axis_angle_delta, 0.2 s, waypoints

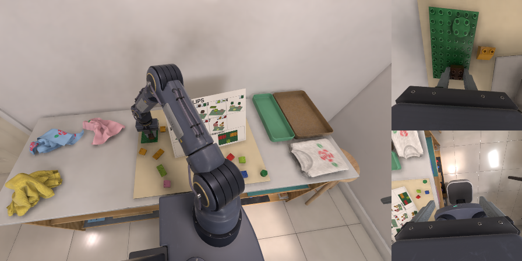R 376 31 485, 0 0 -100, 0 -100 0, 110. L -200 625 38, 0 0 -100, 100 -4 0, 30. Base. Head 82 55. Camera -19 73 832, 8 57 -82, 99 -14 0

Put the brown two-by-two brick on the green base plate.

right position: 0.0 0.0 0.0
left position: 0.0 0.0 -0.7; gripper: 0.0
